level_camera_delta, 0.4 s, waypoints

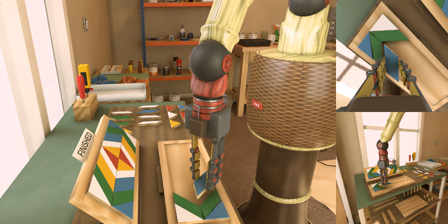R 84 370 515, 0 100 1, -77 -1 64, 34. Base. Camera 445, 0 37 93, 100 1 0

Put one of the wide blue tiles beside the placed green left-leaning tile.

R502503497499499500492 B500500500
